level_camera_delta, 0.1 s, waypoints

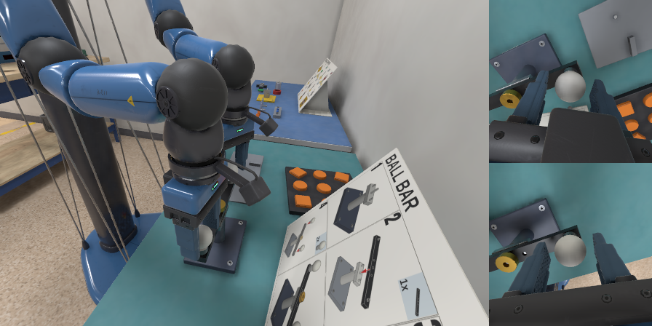R -52 295 247, 0 100 0, -35 0 -94, 56. L -15 295 443, 0 100 0, 70 0 72, 56. Base. Camera 435, 3 53 85, 100 -6 0

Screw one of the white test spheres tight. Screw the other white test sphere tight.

R498468500500499499500 L498467503500499500538 B500500500
